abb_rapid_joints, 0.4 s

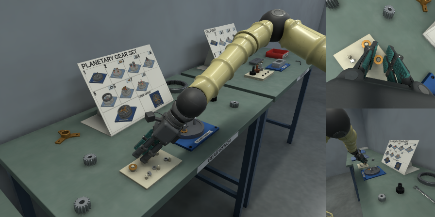R joints 112 22 66 113 62 48 73, 737 138 47, 53 36 -77, 56 -83 -1, 25. Torso joints 537. Base. Camera 292 634 530, 53 -72 -44, -81 -59 0
MoveAbsJ [111.6,22.4,65.9,113.3,62.3,48.2,72.7], vmax, fine, tool0;
g_MoveTo 25.4;
Set_torso [537.3];
Set_base [0.0,0.0,0.0];

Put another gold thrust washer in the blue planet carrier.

MoveAbsJ [114.3,23.8,66.7,113.8,65.9,49.1,71.5], vmax, fine, tool0;
g_MoveTo 19.7;
Set_base [0.3,0.0,0.0];
